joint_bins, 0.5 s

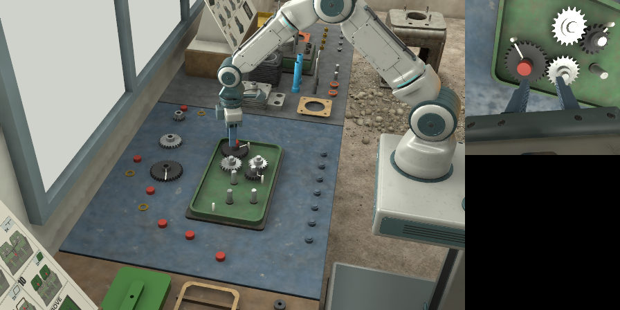R joints 11 43 7 95 -7 41 -24, 605 -57 88, 0 0 -100, -40 92 0, 41. Torso joints 518. Base. Camera 281 1265 1039, 19 -78 -60, -97 -24 1

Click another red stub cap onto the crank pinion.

86 133 127 119 129 132 167 94 128 128 128 128
